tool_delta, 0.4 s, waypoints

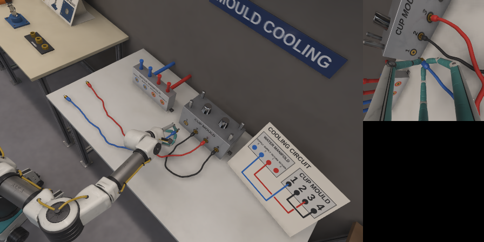R 133 961 608, 58 59 56, -42 81 -40, 15, tips 0 -12 199, 13 7 199, -13 7 199. Base. Camera 1030, 14 81 57, 98 -18 0

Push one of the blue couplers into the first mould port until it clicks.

R495490538502495496486t500501500i491499497m508497498 B500500500
